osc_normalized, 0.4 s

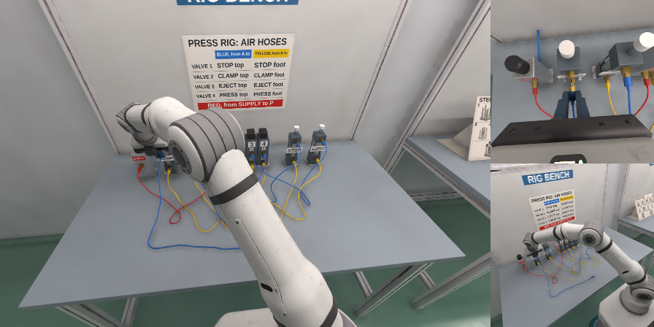R 656 400 958, 43 0 -90, 0 -100 0, 13. Base. Head -6 40. Camera 8 141 1431, 76 -8 -64, -10 -99 0

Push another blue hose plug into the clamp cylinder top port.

[0.049, 0.002, 0.004, 0.000, 0.000, 0.000, 1.00, 0.000, 0.000, 0.000, 0.000, 0.000]
